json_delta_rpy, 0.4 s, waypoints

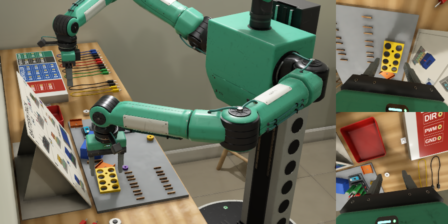R 548 -466 985, 0 0 -100, -38 -92 0, 58. L 677 29 908, -4 -9 -100, 93 -37 0, 71. Camera 1294 1138 1767, -53 -71 -46, -81 59 3

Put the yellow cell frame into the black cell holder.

{"right": {"position": {"x": 0.2, "y": 0.1, "z": -0.1}, "grip": 0.52}, "left": {"position": {"x": -1.3, "y": 1.9, "z": -33.2}, "rotation": {"roll": -0.2, "pitch": -0.2, "yaw": 0.2}, "grip": 0.66}}
